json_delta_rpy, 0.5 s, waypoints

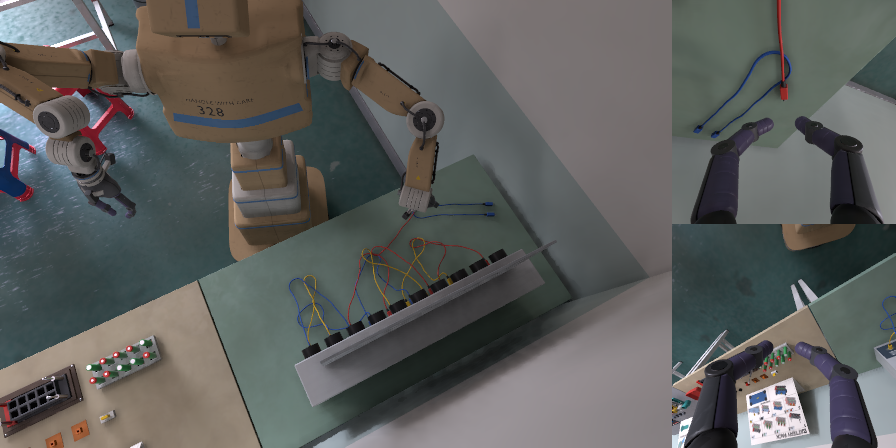R 361 -304 1167, 20 -4 -98, 26 97 1, 25, tips 0 -21 146, 0 21 147. L 272 569 877, -35 35 -87, -71 -71 0, 25, tips 0 21 146, 0 -20 147. Base. Camera 803 200 2144, -34 4 -94, 10 99 1

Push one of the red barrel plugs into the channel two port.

{"right": {"position": {"x": 0.4, "y": 0.1, "z": -0.2}, "grip": 0.19, "thumb": {"thumb_x": 0.0, "thumb_y": 0.4, "thumb_z": 0.4}, "index": {"index_x": 0.0, "index_y": 0.1, "index_z": 0.0}}, "left": {"position": {"x": -3.9, "y": 1.6, "z": -18.7}, "rotation": {"roll": -0.1, "pitch": 0.1, "yaw": 1.9}, "index": {"index_x": 0.0, "index_y": 0.1, "index_z": 0.0}}, "base": {"forward": -0.1, "left": -0.1, "turn_left": 0.0}}
